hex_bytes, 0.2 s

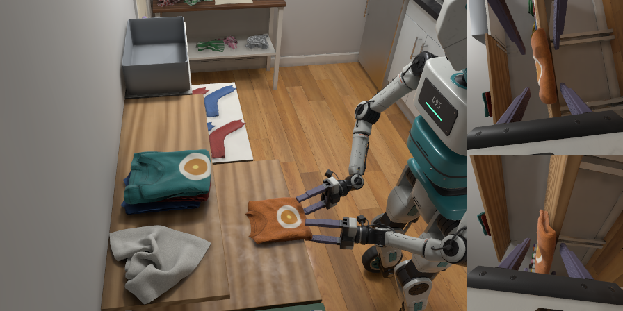R 255 1237 1113, -89 6 -45, 7 100 1, 77. L 273 1236 998, -98 6 16, 7 100 1, 77. Base. Camera 2006, 0 66 75, 100 0 0

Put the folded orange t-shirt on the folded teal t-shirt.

8007D080880080080091A8027DC806800800800923800800800
